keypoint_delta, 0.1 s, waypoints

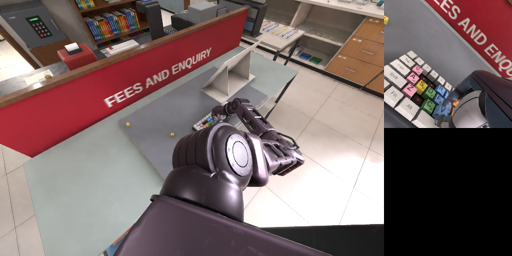R 130 611 489, 0 100 0, -67 0 74, 6, tips 13 27 105, 13 52 106, 6 38 54, -9 35 49, -18 35 44. Base. Head -72 54. Camera 675, 0 81 58, 100 0 0

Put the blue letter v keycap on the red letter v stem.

R501497499504501496496501504t500495500i500505500m500499501r500500501l501499501 B500501500 E502501
